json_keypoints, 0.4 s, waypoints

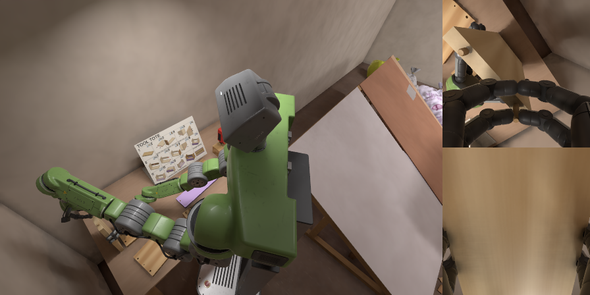R 631 141 184, 51 86 3, -86 51 0, 126, tips 18 -76 144, 18 76 144, -18 76 145, -18 -76 145. L 661 132 293, 1 0 -100, 94 33 0, 0, tips 18 7 130, 18 -5 129, -18 -9 130, -18 10 130. Base. Camera 42 391 1158, 13 -66 -74, -97 -23 3
{"right": {"points": [569.9, 38.2, 180.1, 693.9, 104.1, 183.5, 568.3, 178.7, 183.5], "thumb": [18.0, -76.0, 144.4], "index": [18.4, 76.5, 144.2], "middle": [-18.4, 76.2, 144.5], "ring": [-18.4, -76.0, 144.6]}, "left": {"points": [660.1, 132.2, 413.3, 670.2, 135.4, 293.3, 651.4, 128.9, 293.2], "thumb": [18.4, 7.2, 129.6], "index": [18.4, -5.4, 129.3], "middle": [-18.4, -9.4, 130.0], "ring": [-18.4, 10.0, 129.7]}, "base": [0.0, 0.0, 0.000]}

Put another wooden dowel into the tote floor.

{"right": {"points": [570.0, 38.2, 178.2, 691.9, 105.4, 181.4, 570.6, 177.4, 181.6], "thumb": [18.3, -54.0, 150.4], "index": [19.4, 46.0, 151.2], "middle": [-18.4, 33.2, 152.5], "ring": [-18.4, -37.9, 152.6]}, "left": {"points": [661.1, 132.2, 411.2, 678.4, 138.2, 291.2, 644.8, 126.5, 291.1], "thumb": [18.4, 15.9, 130.5], "index": [18.4, -15.9, 130.4], "middle": [-18.4, -16.6, 130.8], "ring": [-18.4, 17.3, 130.6]}, "base": [0.1, 0.0, 0.000]}
